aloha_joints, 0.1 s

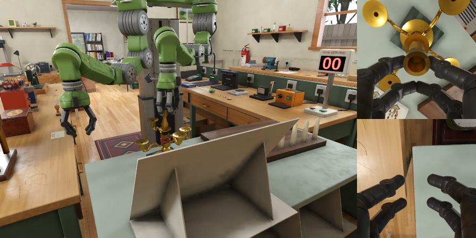R joints 47 -11 71 54 118 150 -19, 372 -508 1030, 0 0 -100, 0 100 0, 29, tips 18 -23 147, 18 22 147, -18 22 147, -18 -22 147. L joints -46 24 55 28 53 -138 52, 457 -197 1074, 0 0 -100, -68 74 0, 21, tips 19 18 145, 18 -19 145, -18 -5 140, -18 5 140. Torso joints 822. Base. Camera 1176 -513 1321, -85 42 -33, 45 89 -2
[-0.809, 0.427, 0.966, 0.494, 0.920, -2.411, 0.901, 0.17, 0.019, 0.018, 0.145, 0.018, -0.019, 0.145, -0.018, -0.005, 0.140, -0.018, 0.005, 0.140, 0.818, -0.200, 1.236, 0.948, 2.059, 2.622, -0.329, 0.23, 0.018, -0.023, 0.147, 0.018, 0.022, 0.147, -0.018, 0.022, 0.147, -0.018, -0.022, 0.147, 0.822, 0.000, 0.000, 0.000]

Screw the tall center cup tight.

[-0.814, 0.505, 0.840, 0.551, 0.937, -2.433, 0.434, 0.05, 0.019, -0.015, 0.127, 0.018, 0.028, 0.114, -0.018, 0.025, 0.119, -0.018, -0.025, 0.119, 0.818, -0.198, 1.235, 0.947, 2.059, 2.621, -0.329, 0.23, 0.018, -0.023, 0.146, 0.018, 0.023, 0.147, -0.018, 0.023, 0.147, -0.018, -0.023, 0.147, 0.822, 0.000, 0.000, 0.000]
